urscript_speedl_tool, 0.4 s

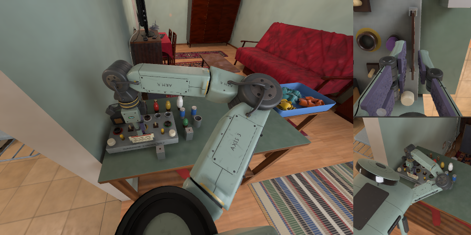R -159 400 319, 0 100 1, 18 1 -98, 16. Base. Camera 530, 0 71 70, 100 0 0

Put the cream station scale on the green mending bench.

speedl(in_tool([0.000, 0.003, 0.004, 0.00, 0.00, 0.00]), a=5)
rq_move(221)
set_base([0.000, 0.000, 0.000])
